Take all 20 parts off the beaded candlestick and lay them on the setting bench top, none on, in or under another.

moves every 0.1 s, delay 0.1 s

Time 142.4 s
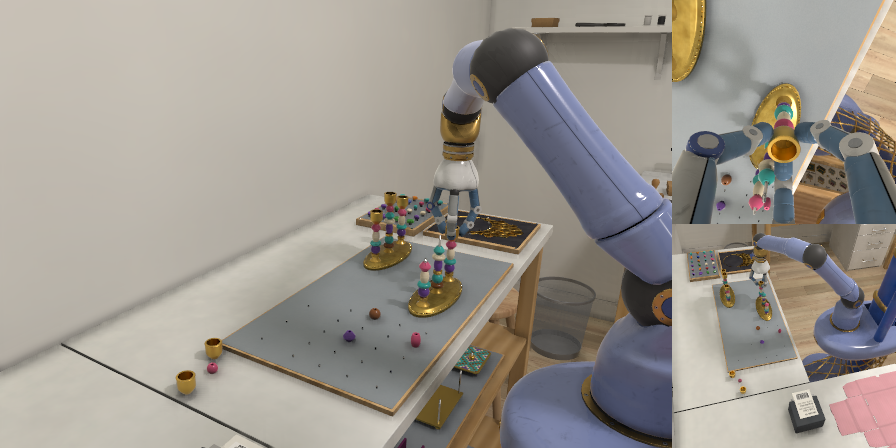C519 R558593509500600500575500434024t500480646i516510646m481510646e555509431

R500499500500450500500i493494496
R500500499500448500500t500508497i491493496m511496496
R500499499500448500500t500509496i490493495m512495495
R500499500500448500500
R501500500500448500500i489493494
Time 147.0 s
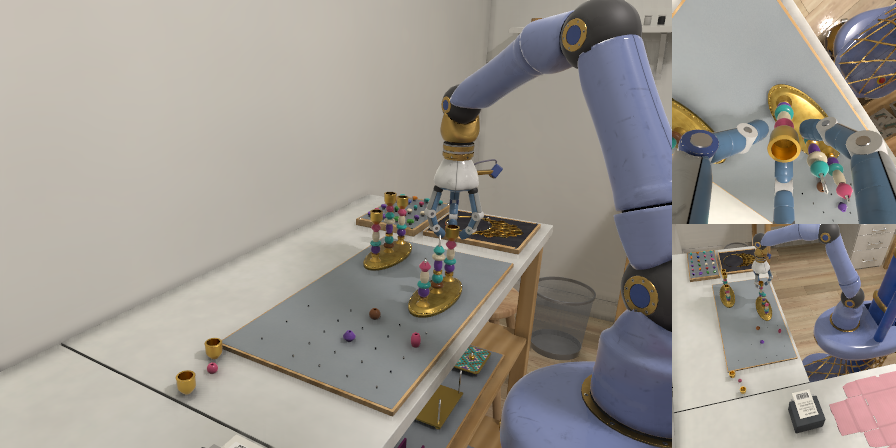C519 R558593509500600500476500403034t500475646i522512646m479512646e587500439

R500500500500544500500
R500500500500552500500
R500500500500554500500
R500500500500555500500
R500499500500555500500
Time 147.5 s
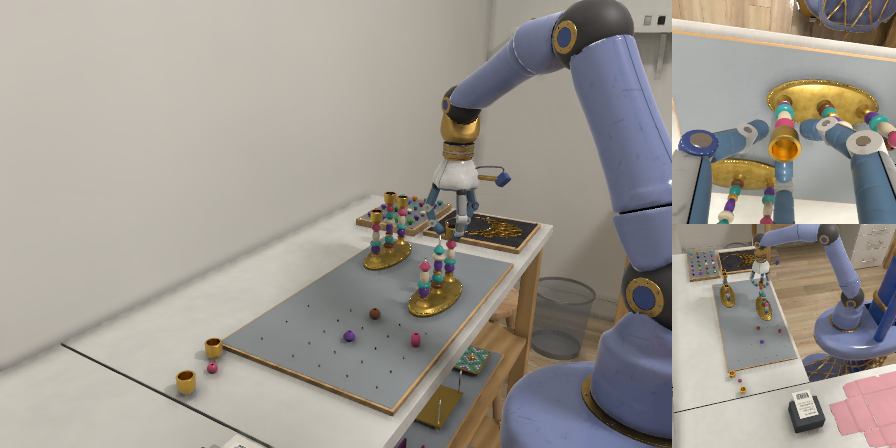C519 R558593509500600500413500451034t500475646i522512646m479512646e583500438

R500499500500555500500
R500500500500554500500e488502496
R500500500500554500500
R499500500500555500500
R500500500500555500500
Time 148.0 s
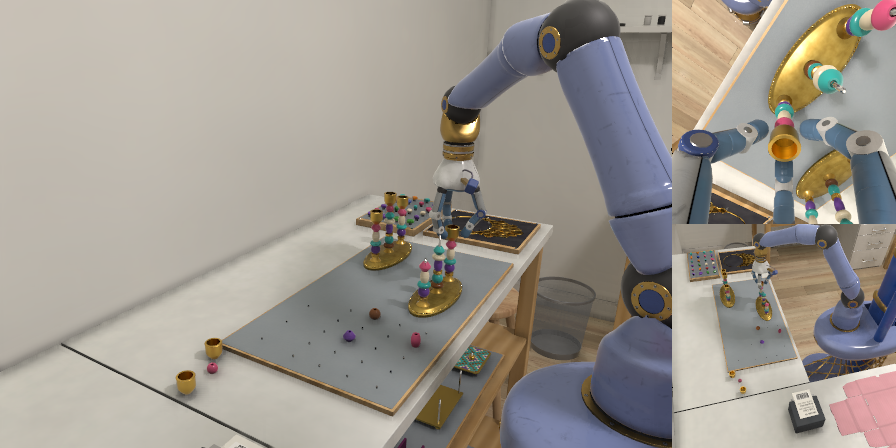C519 R558593509500600501413500549034t500475646i522512646m479512646e578500436

R500500500500554500500
R500500500500554500500
R500500500500555500500
R500500500500555500500
R500500500500554500500
